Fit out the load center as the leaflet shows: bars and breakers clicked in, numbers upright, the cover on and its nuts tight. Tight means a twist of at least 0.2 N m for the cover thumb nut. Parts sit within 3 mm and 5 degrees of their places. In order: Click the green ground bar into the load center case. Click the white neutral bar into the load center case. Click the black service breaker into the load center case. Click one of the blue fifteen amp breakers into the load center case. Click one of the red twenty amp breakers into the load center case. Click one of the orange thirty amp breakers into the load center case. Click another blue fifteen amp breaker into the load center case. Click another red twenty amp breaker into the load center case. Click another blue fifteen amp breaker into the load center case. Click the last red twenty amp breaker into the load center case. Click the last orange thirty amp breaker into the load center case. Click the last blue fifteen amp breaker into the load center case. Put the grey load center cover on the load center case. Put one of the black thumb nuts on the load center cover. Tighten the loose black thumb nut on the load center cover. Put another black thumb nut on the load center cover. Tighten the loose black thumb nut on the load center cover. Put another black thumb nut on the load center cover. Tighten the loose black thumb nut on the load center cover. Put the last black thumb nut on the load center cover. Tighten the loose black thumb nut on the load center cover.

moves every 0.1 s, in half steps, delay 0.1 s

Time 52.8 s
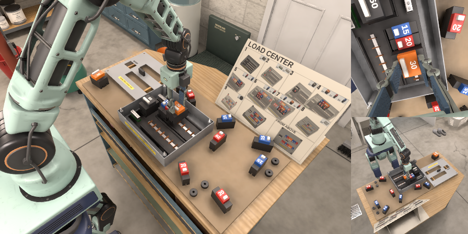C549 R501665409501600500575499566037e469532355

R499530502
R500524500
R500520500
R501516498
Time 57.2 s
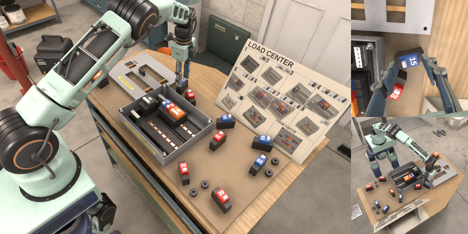C549 R508673458500600500550500587051e477567385

R500504500
hold
hold
R500478500
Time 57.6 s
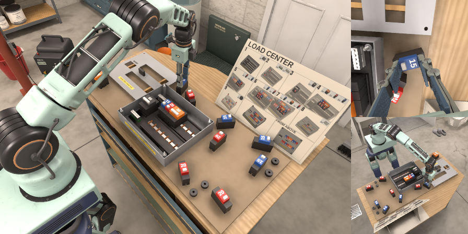C549 R508674458500600500550500587037e477567385

R500452500
R500420500
R501400494
R501406467500506500500
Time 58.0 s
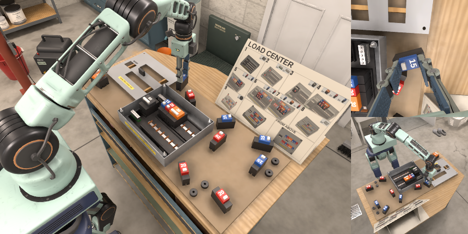C549 R508664458500600500550500587037e476562383

R500424437500512500500
R500458411499516502500
R501484395499518502500
R501500391499518502500
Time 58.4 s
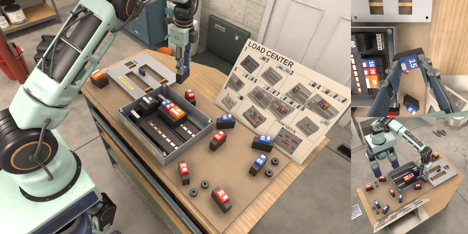C549 R508648446501600501557499582037e473546372

R500500388497518501500
R501498386497518501500
R501498391499518502500
R502504398499516502500
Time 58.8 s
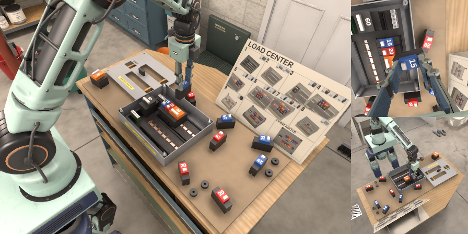C549 R508649421501600501568499574037e470533357

R500512411497514501500
R501526440
R501536471498504499500
R500528491
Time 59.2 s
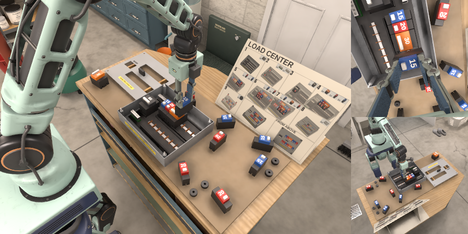C549 R509651402500600501575499567037e467527347

R499508497500500500500
hold
R500498500
hold
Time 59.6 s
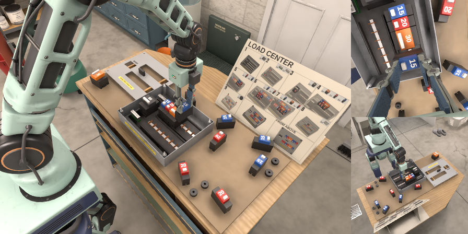C549 R508655401500600500575500566037e468528348

hold
R500514500
R502530501
R502544501
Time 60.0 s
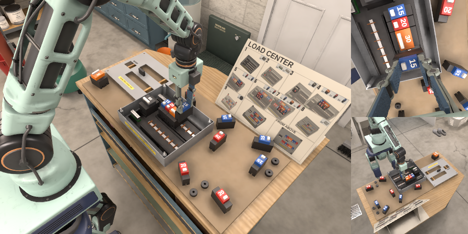C549 R509656401500600500575500566037e468529348

R497550501
R497544501
R499536502
R500530500
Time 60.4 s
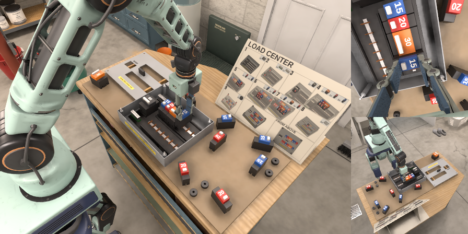C549 R508667401500600500575500566037e474534353

R500526500
R500522500
R500518500
R500518500
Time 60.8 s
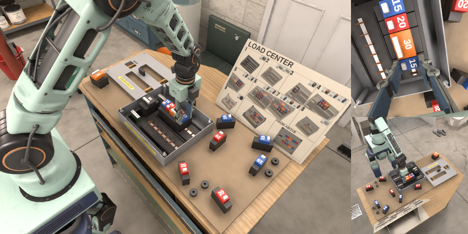C549 R508671401500600500575500566037e475536354

hold
hold
R500508500
R500500500
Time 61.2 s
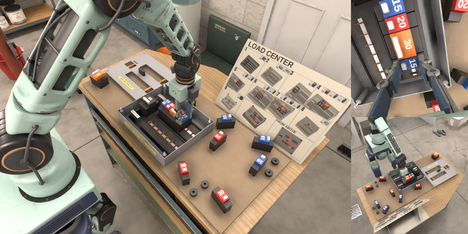C549 R508671401500600500575500566037e475536354

R500498500
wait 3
R500496500
R502496501
hold
hold
R502500501
R502502501500500500514
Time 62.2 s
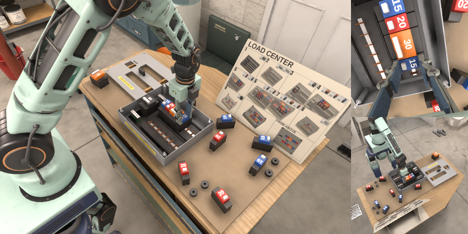C549 R508671401500600500575500566037e475536354

R502504501500500500512
hold
hold
hold
hold
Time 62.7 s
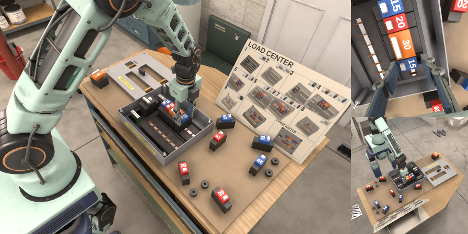C549 R509672402500600500575500566049e475536354

hold
hold
R498502499
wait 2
R498482499
R502458496500502500504
R523442494500508500500
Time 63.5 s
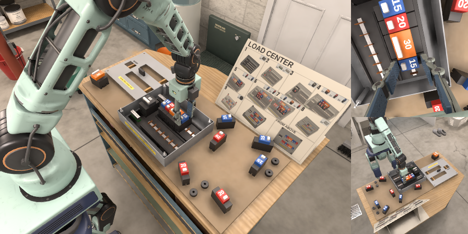C549 R508669401500600500575500566049e473534352

R547444486499516502500
R575466480499528502500
R594488473500536500500
R602500471500542500500
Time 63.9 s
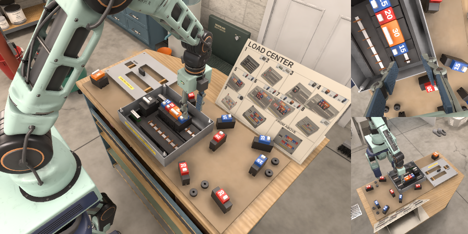C549 R518659399500600500583500556054e474533349

R602502471500544500500
R605500470500544500500
R603500469501542498500
R604502467499542497500
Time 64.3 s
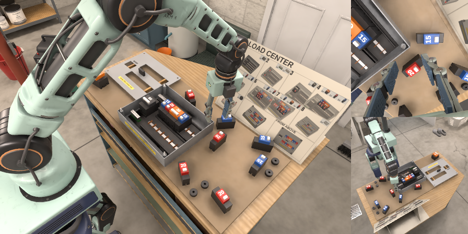C549 R543659391499600500597501523054e485543348

R602502471499544497500
R604502471499544497500
R602502471501542498500
R595504471501538498500
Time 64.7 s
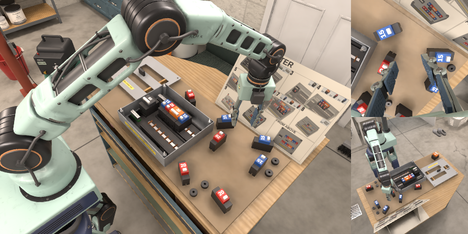C549 R563659385500600500600500494054e493553349

R584510475499532497500
R555522485499518497500
R529532492501508498500
R510522498
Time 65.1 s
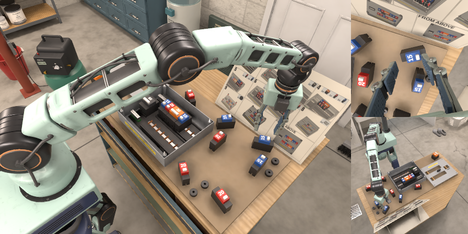C549 R580662380499600500596501471054e502569349

hold
hold
R502500501
hold
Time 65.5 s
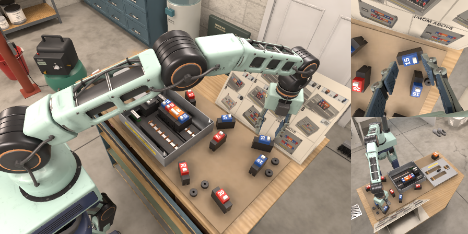C549 R581665379500600500595500470054e502572349

hold
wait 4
R502498501
hold
hold
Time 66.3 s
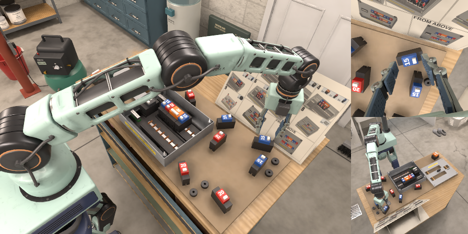C549 R582665380500600500595500470054e503572349

hold
R496516498
R497532496500502500500
R499542497
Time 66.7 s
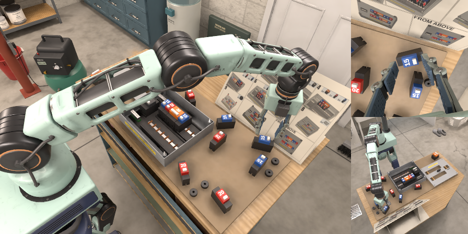C549 R581667379500600500595500470054e503572349

R498542499500500500492
R500528500
R500512500500500500471
R500504500
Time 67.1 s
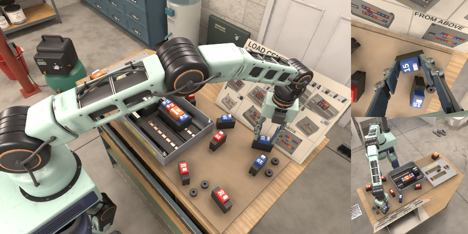C549 R581674379500600500595500470042e504576349

hold
hold
R500480500
R500456500
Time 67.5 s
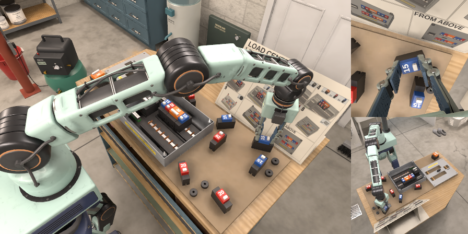C549 R581674379500600500595500470037e504576349

R500422500
R496404500500504500500
R477406506499524502500
R453424512499546502500
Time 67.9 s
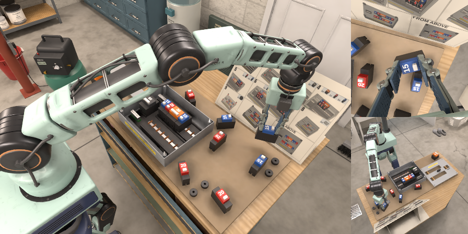C549 R581657379500600501594500466037e501568349

R436454517497560501500
R426480519497568501500
R421496519497570501500
R421498519500572500500
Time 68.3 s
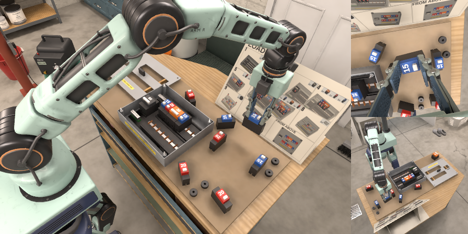C549 R564649384500600500563500423037e488548352

R421498519500570500500
R421498519499572502500
R420498520499572502500
R420498521499570502500
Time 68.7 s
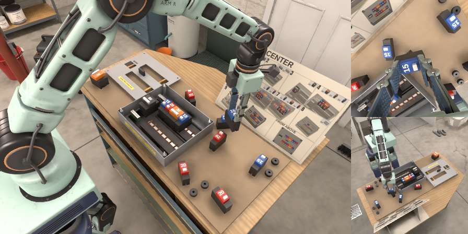C549 R546649388501600500514500401037e476537356

R419498520499570502500
R419498520499572502500
R419500520499572502500
R421500519498570499500
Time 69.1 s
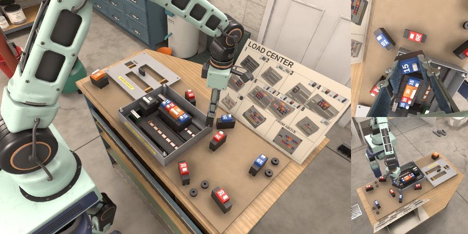C549 R528649392500600500461500408037e463530360

R424506518498566499500
R426514519499560502500
R451526513499540502500
R477534506500518500500
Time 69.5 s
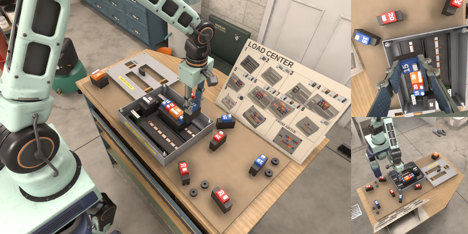C549 R514652396501600500426500432037e454527363

R491524500
R498506499
hold
hold
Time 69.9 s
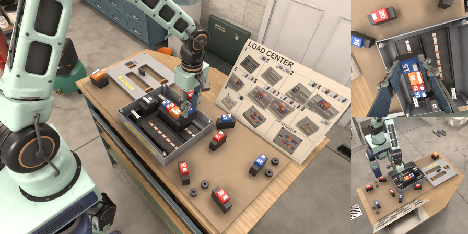C549 R513655396500600500425500434037e454528364

R500514500
R501530498
R501544498503502499500
R498548499
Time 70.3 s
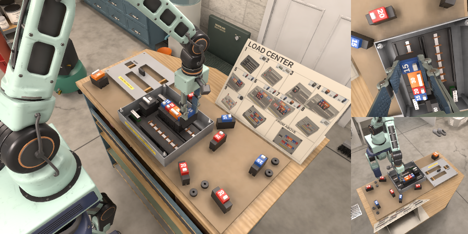C549 R513661396500600501425501434037e457530366

R498544499
R499536502
R499530502
R500526500
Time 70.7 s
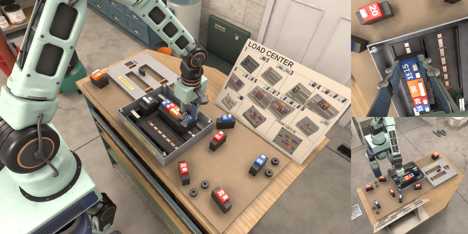C549 R513669396501600501424501434037e460533368

R498522499
R498518499
R500516500
hold
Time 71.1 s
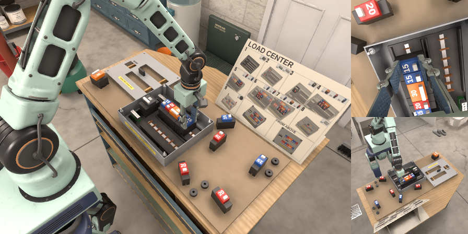C549 R513671396501600501424502434037e461535370

hold
R500506500
R499500502
R499498502
hold
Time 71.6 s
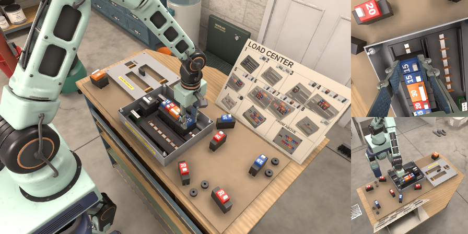C549 R513671396501600501424502434037e461535370

hold
R499500502
R499504502500500500514
R499506502500500500512
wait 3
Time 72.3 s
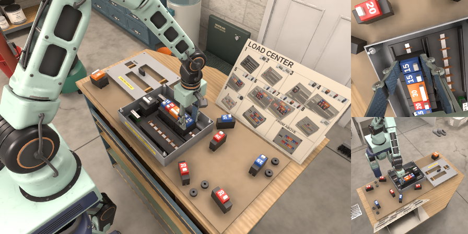C549 R513672397501600501425502434049e461535370

hold
R498482499
R498460495500498500504
R498442477500486500500
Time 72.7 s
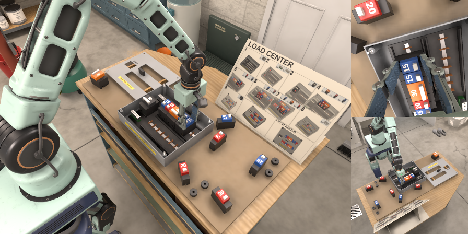C549 R513671397501600501425501434049e461535369

R496442455499472502500
R494462432499456502500
R493486416499444502500
R493498407499438502500
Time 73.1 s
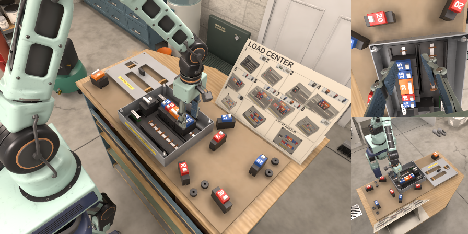C549 R512659385501600501444501417054e457525356

R491500406497436501500
R489500405498436499500
R490500408499438502500
R492504413499442502500
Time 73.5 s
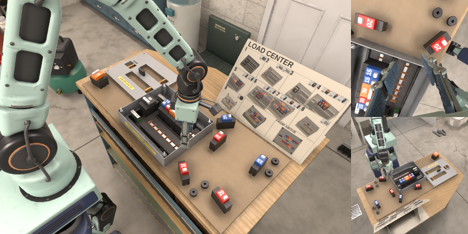C549 R510659367501600501483501401054e457522347

R494510423499448502500
R495522448499466502500
R497532474497484501500
R499524493498494499500
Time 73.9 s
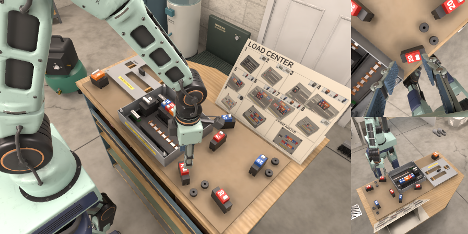C549 R508662351500600501519501402054e459521338

hold
hold
hold
R499516497
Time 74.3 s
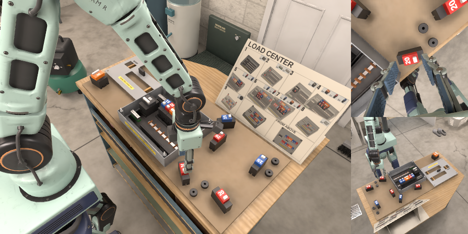C549 R508665350500600500522500402054e461522339

R500532496
R502542496
R501542498500500500492
R500528500
